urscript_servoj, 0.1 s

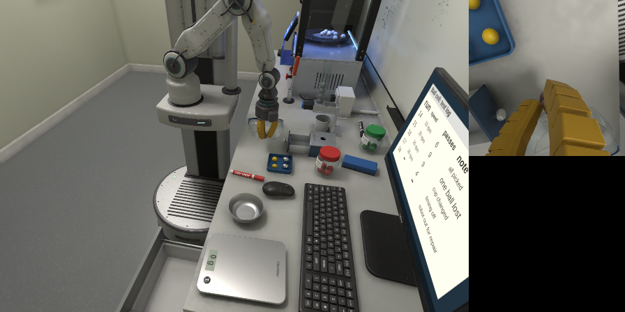R joints -79 42 122 17 79, 128 356 785, 0 0 -100, 0 -100 0, 12. Torso joints 446. Camera 1029 416 1397, -76 -16 -63, -20 98 0
servoj([-1.3805, 0.7275, 2.1207, 0.2910, 1.3811])
rq_move(226)
set_torso([0.446])

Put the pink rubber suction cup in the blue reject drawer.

servoj([-1.4060, 0.7068, 2.0261, 0.4097, 1.4060])
rq_move(234)
